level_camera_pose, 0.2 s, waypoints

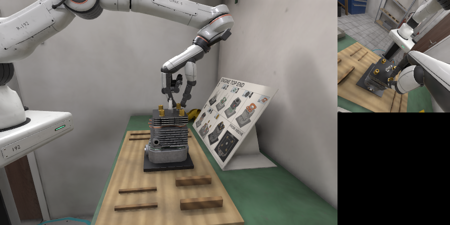R 32 135 601, 1 100 -1, -100 0 -9, 2, tips 21 50 177, 23 83 178, 9 62 105, -14 57 94, -30 55 85. Base. Camera 1144, 0 28 96, 100 1 0
R508534400501600499400500491002t500500500i500500500m500500500r500500500l500500500 B500500500

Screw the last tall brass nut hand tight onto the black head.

R508534400500600500406500535000t501504499i500497500r500501499 B500501500
